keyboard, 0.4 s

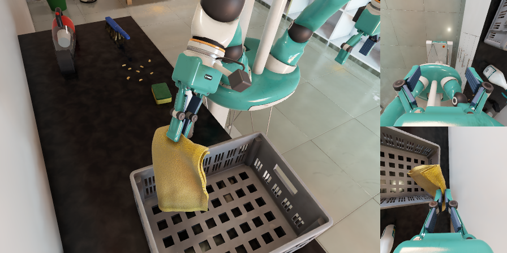R 1 345 289, -27 78 -56, -73 -54 -41, 5. L 482 370 612, 0 100 0, -87 0 -49, 96. Camera 715, 5 75 66, 100 -6 0

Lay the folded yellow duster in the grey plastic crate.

R> a3 f65 s29 i2 e5 l3 x5
